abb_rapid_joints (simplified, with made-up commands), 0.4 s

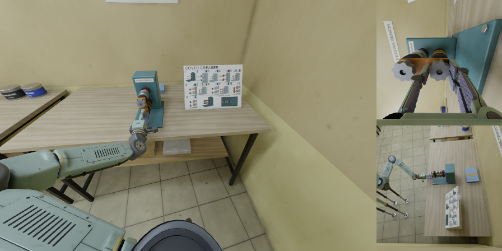R joints -69 112 120 121 31 -51 131, 854 110 95, 100 -9 0, 0 2 -100, 42. Torso joints 619. Base. Head -12 40. Camera 239 -17 508, 75 -15 -64, -20 -98 0
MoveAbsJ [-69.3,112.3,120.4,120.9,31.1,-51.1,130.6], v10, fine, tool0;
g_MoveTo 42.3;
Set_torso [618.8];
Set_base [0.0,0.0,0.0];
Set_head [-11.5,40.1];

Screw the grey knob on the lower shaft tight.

MoveAbsJ [-69.6,111.9,120.0,120.9,31.2,-50.6,129.4], v10, fine, tool0;
g_MoveTo 32.8;
Set_base [0.1,0.0,0.0];
